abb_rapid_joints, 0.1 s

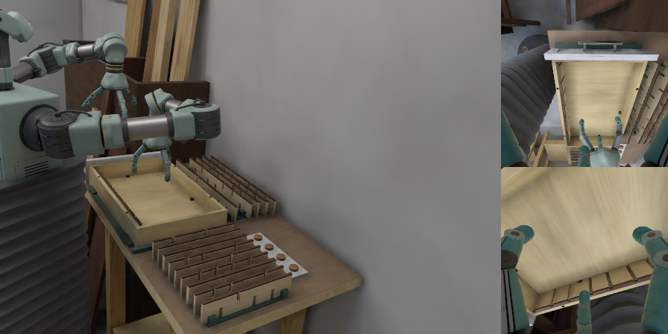R joints 101 47 -98 121 -117 104 32, 419 -206 127, 0 0 -100, -99 -17 0, 133, tips 0 -77 146, 64 37 146, -63 36 146. L joints 103 19 -77 93 -127 134 33, 476 52 266, 0 0 -100, 100 9 0, 142, tips 0 109 127, 95 -55 129, -95 -55 129. Torso joints 380. Base. Camera -638 -1131 715, 82 44 -37, 50 -86 11
T_ROB_R: MoveAbsJ [100.7,46.7,-98.4,121.3,-116.8,103.7,31.7], vmax, fine, tool0;
T_ROB_R: g_MoveTo 133.2;
T_ROB_R: Set_thumb [0.0,-77.1,146.4];
T_ROB_R: Set_index [64.3,37.3,146.4];
T_ROB_R: Set_middle [-62.6,36.3,146.5];
T_ROB_L: MoveAbsJ [102.8,18.7,-77.3,93.5,-126.5,133.9,33.3], vmax, fine, tool0;
T_ROB_L: g_MoveTo 142.1;
T_ROB_L: Set_thumb [0.0,109.2,127.1];
T_ROB_L: Set_index [94.9,-54.9,129.0];
T_ROB_L: Set_middle [-94.9,-54.8,129.0];
Set_torso [379.6];
Set_base [0.0,0.0,0.0];

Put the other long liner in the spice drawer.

T_ROB_R: MoveAbsJ [102.1,46.9,-100.4,117.9,-115.5,102.5,17.0], vmax, fine, tool0;
T_ROB_R: g_MoveTo 115.3;
T_ROB_R: Set_thumb [0.0,-70.1,146.5];
T_ROB_R: Set_index [53.1,31.1,146.4];
T_ROB_R: Set_middle [-51.9,30.2,146.5];
T_ROB_L: Set_thumb [0.0,109.3,126.9];
T_ROB_L: Set_index [95.7,-55.5,128.0];
T_ROB_L: Set_middle [-95.7,-55.4,128.0];
